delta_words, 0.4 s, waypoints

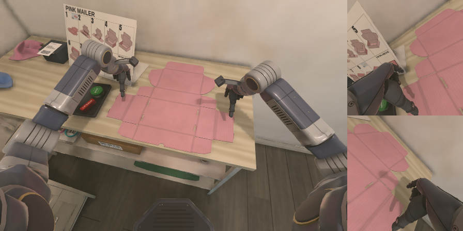R 228 514 411, -1 99 -14, 6 14 99, 72, tips 15 -12 123, 15 105 124, 6 44 74, -10 39 67, -21 39 60. L -215 515 517, -1 99 -14, -6 -14 -99, 72, tips 15 12 123, 15 -105 124, 6 -44 74, -10 -40 66, -21 -39 60. Base. Head 0 55. Camera 596, 0 82 57, 100 0 0

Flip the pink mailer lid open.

R down 36 away 2 close 14t500511502i500483500m500500500r500500499l500500500 L left 2 down 37 close 14t500489502i500517500m500500500r500500500l500500500 B500500500
